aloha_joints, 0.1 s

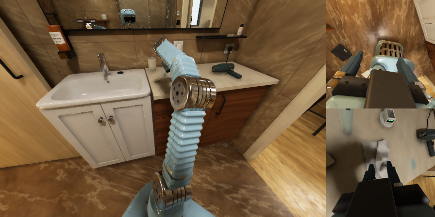R joints 37 -1 0 72 -52 71 6, 304 -702 917, -6 -69 -72, -65 -52 55, 34. L joints -21 7 0 79 -19 101 19, 425 202 892, 0 0 -100, 0 -100 0, 94. Torso joints 255. Camera 17 -74 1170, 41 -66 -63, -85 -52 0
[-0.372, 0.123, 0.008, 1.371, -0.332, 1.771, 0.334, 1.00, 0.649, -0.016, 0.003, 1.259, -0.912, 1.237, 0.104, 0.36, 0.255]

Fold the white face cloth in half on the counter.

[-0.372, 0.123, 0.008, 1.371, -0.332, 1.771, 0.334, 1.00, 0.679, -0.010, -0.035, 1.152, -0.720, 1.271, -0.003, 0.40, 0.255]
